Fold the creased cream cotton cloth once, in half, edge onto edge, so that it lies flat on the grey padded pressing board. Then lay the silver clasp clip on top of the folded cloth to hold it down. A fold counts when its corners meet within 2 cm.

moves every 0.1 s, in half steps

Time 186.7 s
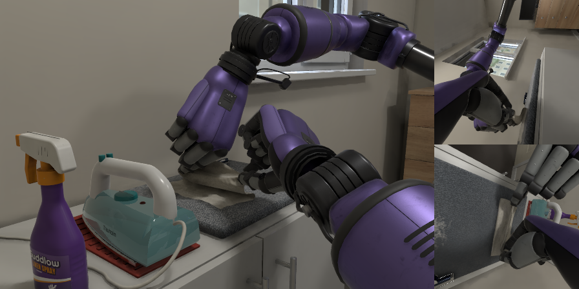C512 R479561477443566549489553416000t526571718i530592721m511578610r482575598l461573589e615482543 L516559446444547569464561429000t526430716i530408717m511421610r482425598l461427589e593574269

hold
hold
hold
hold
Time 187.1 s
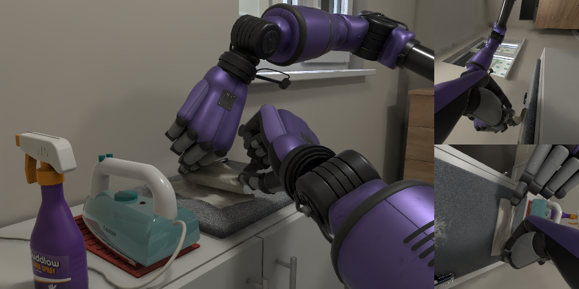C512 R479561477443566549489553416000t526571718i530592721m511578610r482575598l461573589e615482543 L516559446444546569464561430000t526430716i530408717m511421610r482425598l461427589e593574269

hold
hold
hold
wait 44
R502500499 L502502499
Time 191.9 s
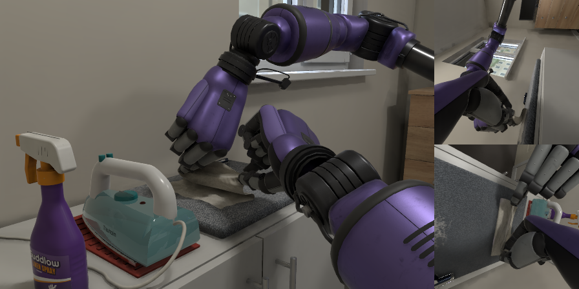C512 R479561477443566549489553416000t526571718i530592721m511578610r482575598l461573589e615482543 L516559446444546569464561430000t526430716i530408717m511421610r482425598l461427589e593574269

R501502497 L501508497
R499506498 L500512496
R499506498 L499510494
R499506498 L499510494
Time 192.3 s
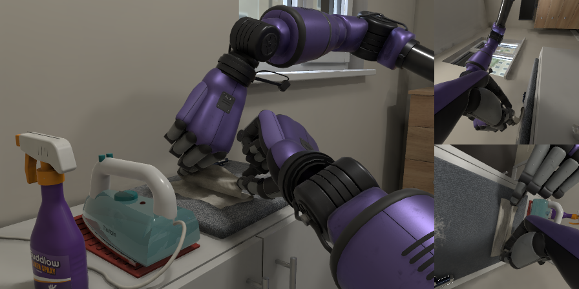C512 R479563476443566549489553416000t526571718i530592721m511578610r482575598l461573589e614482542 L515562445444546569464561430000t526430716i530408717m511421610r482425598l461427589e594577269

R500506496500500500500 L497510495
R500510496 L497510495
R498510497 L497510495
R498510497 L497508495e508526514
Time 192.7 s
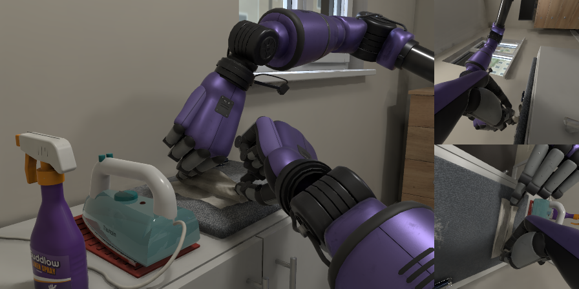C512 R478565476444566550489553416000t526571718i530592721m511578610r482575598l461573589e613483541 L514564444444546569464561430000t526430716i530408717m511421610r482425598l461427589e595580269

R498506497 L497508495
R498506497 L496506493
R499506494 L498508492
R499504494 L496506493
